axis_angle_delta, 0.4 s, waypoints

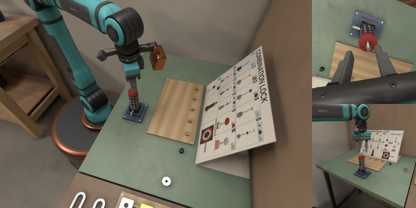R 350 -287 182, 0 0 -100, -21 98 0, 40. Camera 406 -769 655, 4 63 -78, 100 -6 0

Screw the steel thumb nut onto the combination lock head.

position: 5.3 -15.4 -2.0; rotation: 0.00 -0.01 1.00 22.9
